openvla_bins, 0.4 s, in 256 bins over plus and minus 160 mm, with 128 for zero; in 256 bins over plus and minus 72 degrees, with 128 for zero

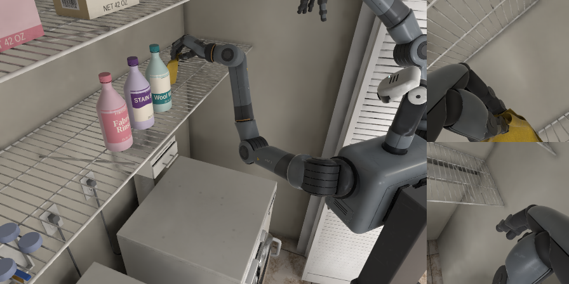R 348 -451 1084, -1 81 58, -38 -54 75, 96, tips 17 -13 122, 29 106 124, 6 107 125, -18 107 121. L -133 -326 1154, -73 31 61, 55 79 26, 0, tips 16 -38 124, 24 -52 125, 6 -53 126, -13 -47 121. Camera 1955, 1 -81 -58

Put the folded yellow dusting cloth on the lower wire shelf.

128 128 128 128 128 128 255 128 128 128 128 128 128 128 128 128 128 128 128 152 162 139 124 133 120 0 128 128 128 128 128 128 128 128 128 128 128 128
